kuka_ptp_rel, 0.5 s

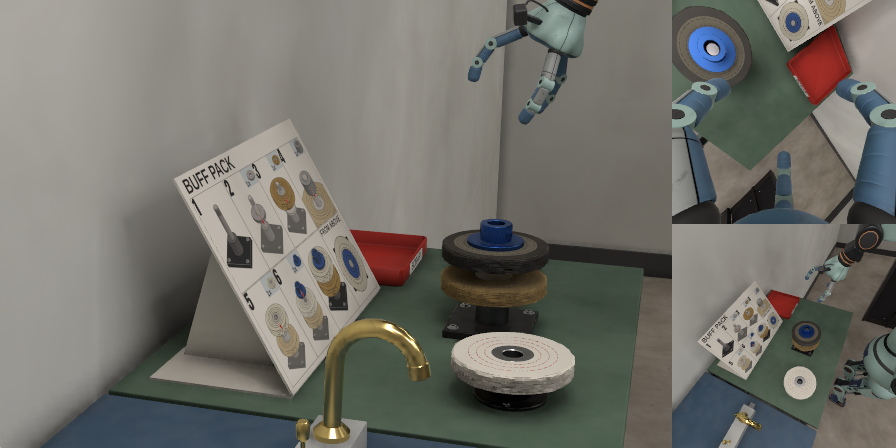R joints -15 -17 124 -5 38 70, 389 96 316, 46 10 -88, 56 -80 20, 116, tips 0 -67 147, 57 33 147, -57 33 147. Torso joints 284. Base. Camera -141 1644 580, 45 -85 -27, -88 -47 1

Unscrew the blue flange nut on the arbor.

PTP_REL {A1 -9.30, A2 15.36, A3 -9.70, A4 0.41, A5 11.82, A6 18.29}
GRIP(80.5)
SET_thumb({thumb_x 0.0, thumb_y 11.3, thumb_z -0.2})
SET_index({index_x -14.9, index_y -8.8, index_z -0.3})
SET_middle({middle_x 14.9, middle_y -8.8, middle_z -0.3})
